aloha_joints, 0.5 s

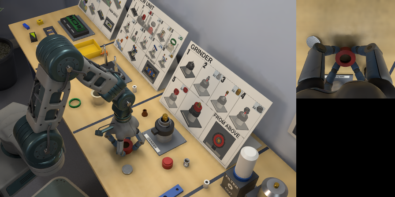R joints 96 -82 18 133 0 29 -42, 318 -239 822, 0 0 -100, 89 45 0, 52, tips 0 -36 157, 36 0 157, 0 35 158, -35 0 157. Torso joints 569. Base. Camera -221 -796 1845, 54 45 -71, 64 -77 0
[1.684, -1.425, 0.321, 2.321, 0.001, 0.498, -0.728, 0.33, 0.000, -0.036, 0.157, 0.036, 0.000, 0.157, 0.000, 0.035, 0.158, -0.035, 0.000, 0.157, 0.569, 0.000, 0.000, 0.000]

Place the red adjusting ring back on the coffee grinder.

[1.675, -1.407, 0.163, 2.278, 0.000, 0.698, -0.942, 0.23, 0.000, -0.022, 0.151, 0.013, 0.000, 0.147, 0.000, 0.012, 0.148, -0.012, 0.000, 0.147, 0.569, 0.000, 0.000, 0.000]
